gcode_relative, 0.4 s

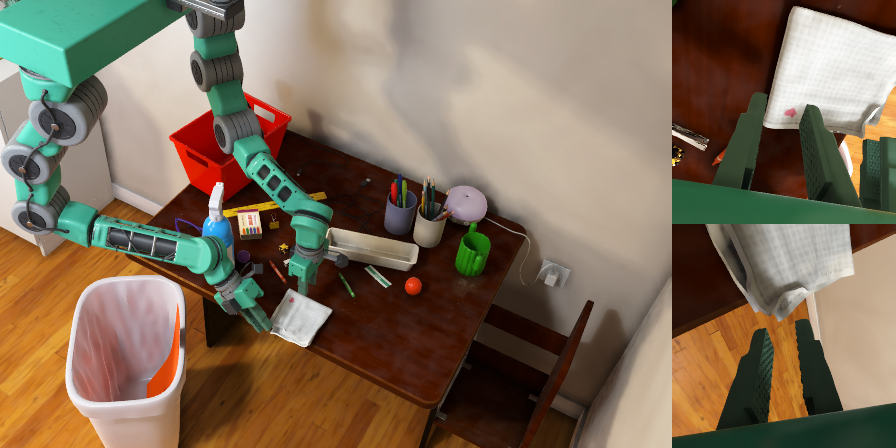R 396 -136 767, 68 3 -73, 73 3 68, 21. L 427 -4 811, 0 0 -100, 1 -100 0, 30. Base. Camera 963 -1022 2184, -30 64 -70, 87 49 7

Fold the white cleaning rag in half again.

T1 G91 G1 X16.2 Y3.8 Z-14.4 A-0.2 B-0.5 C0.0 S14.0
